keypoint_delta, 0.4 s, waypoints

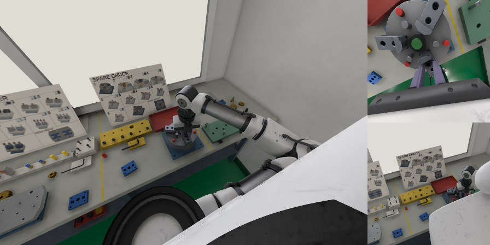R 12 485 347, 0 100 0, 99 0 17, 21. Base. Head -26 49. Camera 1460, 0 75 66, 100 0 0

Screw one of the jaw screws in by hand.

R503500502507499482491499517 B500500500
